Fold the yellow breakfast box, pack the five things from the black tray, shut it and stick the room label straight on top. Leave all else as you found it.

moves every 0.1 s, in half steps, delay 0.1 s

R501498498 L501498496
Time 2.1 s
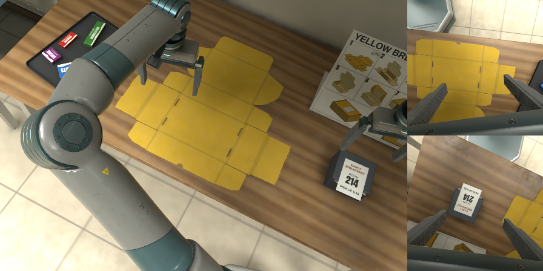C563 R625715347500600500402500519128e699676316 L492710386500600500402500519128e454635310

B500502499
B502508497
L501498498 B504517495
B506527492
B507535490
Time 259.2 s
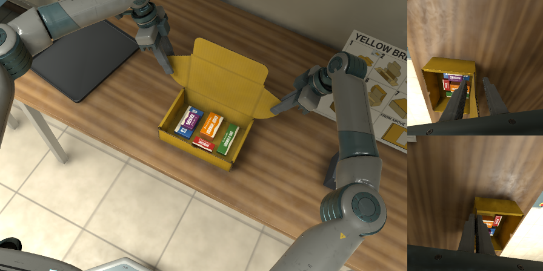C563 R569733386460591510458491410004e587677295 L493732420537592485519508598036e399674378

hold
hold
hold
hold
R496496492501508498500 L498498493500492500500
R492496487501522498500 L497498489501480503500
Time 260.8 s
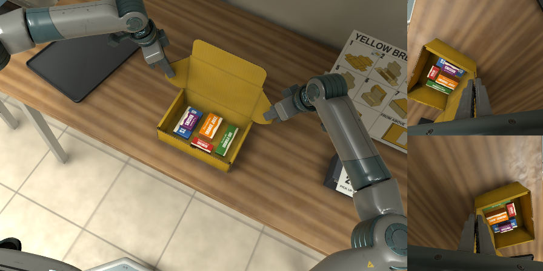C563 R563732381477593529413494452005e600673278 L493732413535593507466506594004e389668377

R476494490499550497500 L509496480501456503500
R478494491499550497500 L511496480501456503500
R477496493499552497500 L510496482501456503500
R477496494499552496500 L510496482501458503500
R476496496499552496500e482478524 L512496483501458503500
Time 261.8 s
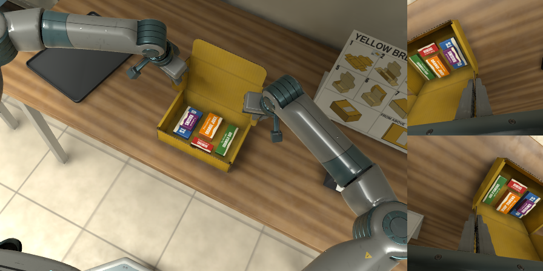C563 R555731380504594533401498517004e596665284 L497732407521594525420502560004e399660377

R475498505499552496500 L516498488501456503500
R475498507497552495500 L518496489501458503500
R477498505499544496500 L513496492501464503500
hold
L504496495502488501500
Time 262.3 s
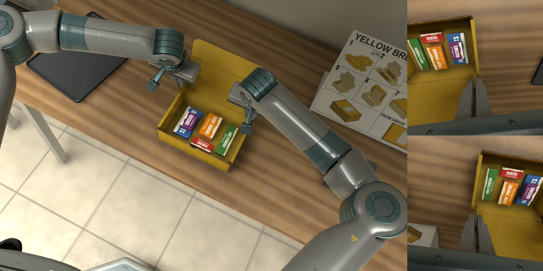C563 R551731381516594529411501546004e589663291 L500732405512595530407500538004e408658376

hold
hold
L499498497
hold
R496502494505500497500e501498498 L497502495505500497500e498498499
R494506487515500492500 L494506487515500492500
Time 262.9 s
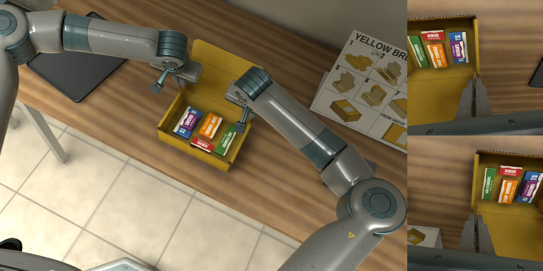C563 R551731381517594529412501548004e589663292 L501731405511594531407500536004e409657376

R490512480525500489500 L489512482525500489500
R489512475532500485500 L487516475532500485500
R490514474535500484500 L488518473535500484500
R490516474535500484500 L488520471535500482500
R487518475535500484500 L488522471535500482500
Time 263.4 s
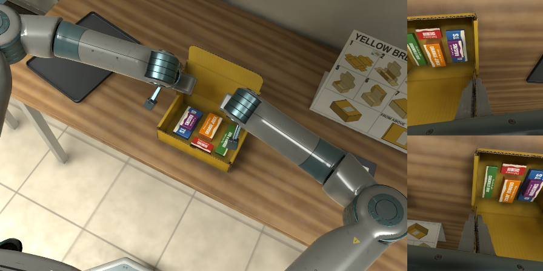C563 R549734377525586544413500549004e592664287 L499734402518586547407501536004e403658377

R489520475535500484500 L490522474535500482500
R488522479537498485500e508538496 L489522475535500482500e498536506
R490522480537498485500 L490522478535500482500
R490524480537500485500 L490524478535500484500
R490524480537500483500 L492526479535500484500
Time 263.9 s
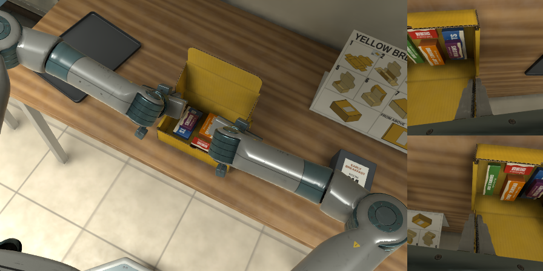C563 R548738373533570563412499548004e594671286 L497739397527571565407503536004e402665378

R488520484530500486500 L495522482530500485500
R491512489520500490500
hold
hold
hold
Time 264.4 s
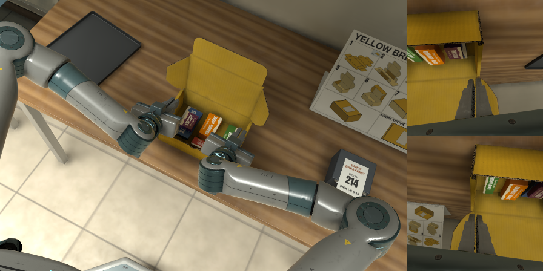C563 R546741371538557573412498548004e594678287 L496742395532558575407505536004e403672378

hold
hold
hold
hold
R500498500
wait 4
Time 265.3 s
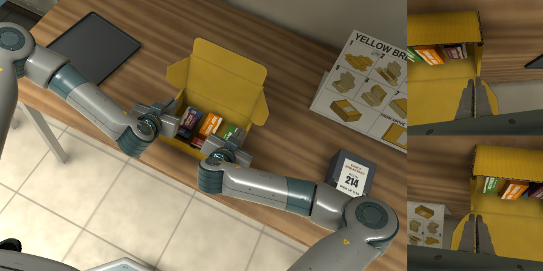C563 R546741371538557573412498548004e594678287 L496742395532557575407505536004e403672378

R507494498493490502528 L493494502496510505528
R514492496487482502500e529466461 L488488505491518510500
R521486494482474503500 L484484510487524513500e443452494
R521486492480470502500 L485482508485528514500
R519484494479468501500 L484482510485528514500
